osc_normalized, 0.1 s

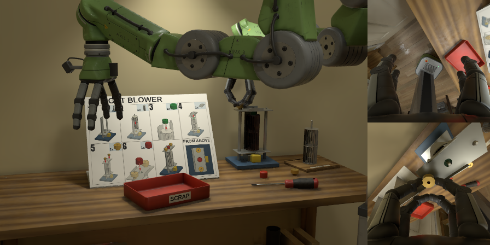R 588 -368 1079, -5 14 -99, -95 -32 0, 19, tips 19 -17 146, 18 18 146, -18 5 141, -18 -5 141. L 516 280 1113, 0 0 -100, 45 -89 0, 126, tips 18 74 147, 18 -74 147, -18 -74 147, -18 74 147. Base. Camera -372 916 1298, 68 -71 -18, -72 -69 0

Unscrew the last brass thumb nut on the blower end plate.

[-0.017, -0.018, 0.000, -0.002, 0.000, 0.342, 0.92, 0.000, 0.000, 0.000, 0.000, 0.000, 0.000, 0.000, 0.000, 0.000, 0.000, 0.000, 0.000, 0.000, 0.000, 0.000, 0.000, 0.000, 0.000, -1.00, 0.000, 0.000, 0.000, 0.000, 0.000, 0.000, 0.000, 0.000, 0.000, 0.000, 0.000, 0.000, 0.000, 0.000, 0.000]
